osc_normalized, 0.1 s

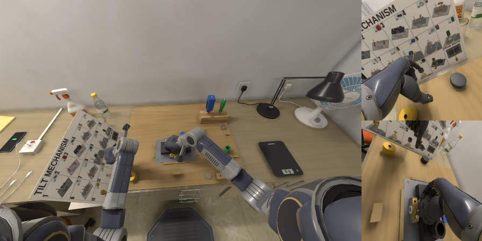R 445 16 84, -1 0 -100, 48 88 -1, 0, tips 18 35 106, 19 55 108, 7 44 65, -10 41 58, -22 41 52. L 441 299 103, 26 0 -97, 1 -100 0, 55, tips 16 1 124, 15 -95 126, 6 -43 74, -10 -40 66, -21 -39 60. Base. Head -4 50. Camera 111 -5 758, 64 -5 -77, -7 -100 0

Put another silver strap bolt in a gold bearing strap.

[0.002, 0.010, -0.020, 0.004, 0.003, -0.007, 1.00, 0.000, 0.000, 0.000, 0.000, 0.000, 0.000, 0.000, 0.000, 0.000, 0.000, 0.000, 0.000, 0.000, 0.000, 0.000, 0.000, 0.000, 0.000, 0.000, 0.000, 0.000, -0.15, 0.000, 0.000, 0.000, 0.000, 0.000, 0.000, 0.000, 0.000, 0.000, 0.000, 0.000, 0.000, 0.000, 0.000, 0.000, 0.000, 0.000, 0.000, 0.000, 0.000]
